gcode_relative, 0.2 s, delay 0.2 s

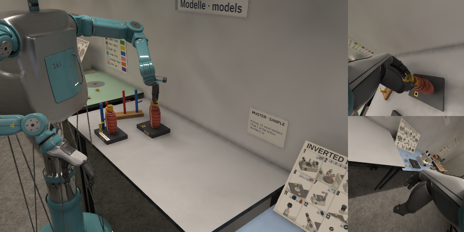R 367 -370 176, 1 0 -100, 100 0 1, 65, tips 15 7 125, 21 87 126, 4 87 125. L 394 344 190, 0 0 -100, 14 -99 0, 20, tips 16 -28 124, 21 -64 125, 4 -62 125. Base. Camera 851 -1048 750, -22 89 -41, 97 25 0

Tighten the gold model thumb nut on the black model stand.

T1 G91 G1 X0.0 Y0.0 Z0.0 A0.0 B0.0 C0.0 S65.4
T2 G91 G1 X0.0 Y0.0 Z0.0 A0.0 B0.0 C0.0 S28.0
T2 M100 (thumb) -0.1 2.6 0.2
T2 M100 (index) 0.0 -2.5 0.1
T2 M100 (middle) 0.0 -2.1 -0.3
